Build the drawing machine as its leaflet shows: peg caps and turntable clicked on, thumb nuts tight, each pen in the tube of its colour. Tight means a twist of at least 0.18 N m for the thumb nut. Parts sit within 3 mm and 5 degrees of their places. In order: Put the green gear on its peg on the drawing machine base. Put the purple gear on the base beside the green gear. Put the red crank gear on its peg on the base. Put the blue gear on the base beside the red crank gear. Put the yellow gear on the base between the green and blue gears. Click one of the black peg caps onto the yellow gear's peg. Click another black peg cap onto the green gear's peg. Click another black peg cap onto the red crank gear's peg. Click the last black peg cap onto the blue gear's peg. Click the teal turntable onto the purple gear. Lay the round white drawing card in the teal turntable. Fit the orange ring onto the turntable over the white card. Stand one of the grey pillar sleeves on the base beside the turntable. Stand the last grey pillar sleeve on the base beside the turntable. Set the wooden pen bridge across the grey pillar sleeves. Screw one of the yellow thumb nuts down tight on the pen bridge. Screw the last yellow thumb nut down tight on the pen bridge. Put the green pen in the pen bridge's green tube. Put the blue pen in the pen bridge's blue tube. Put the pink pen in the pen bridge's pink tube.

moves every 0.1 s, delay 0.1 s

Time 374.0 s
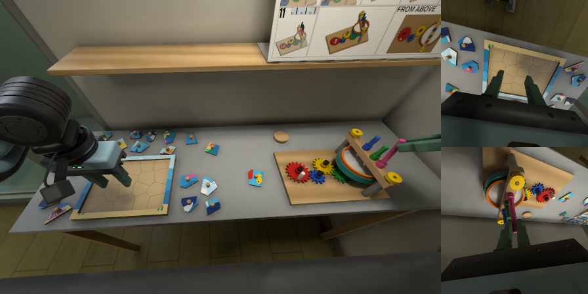C551 R606574309468581549417501445011e646538209 L437592293500600500400500496045e369552261 E497552

R501500500500500500500
hold
hold
hold
hold
hold
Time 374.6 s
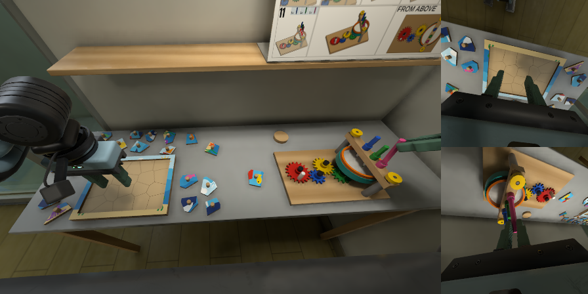C551 R606574309468581549417501445011e646538209 L437592293500600500400500496045e369552261 E497552

R500501500
R500502499
R500502499501500500500
R499503499
hold
R500504501
hold
